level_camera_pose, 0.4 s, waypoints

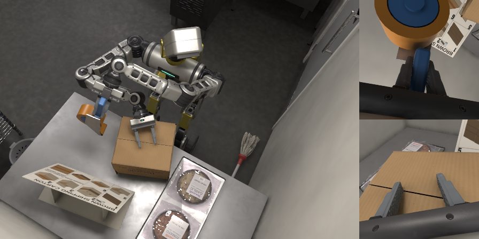R -52 1334 522, 25 44 -86, -96 0 -28, 60. L -236 1105 552, -38 62 -69, 93 27 -26, 22. Base. Camera 1562, 7 90 44, 100 -7 0
R487834381525544414404500472060 L441776388462562431593527474022 B500500500

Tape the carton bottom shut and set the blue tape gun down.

R486836380524545414404500473060 L437780389459562433591528470012
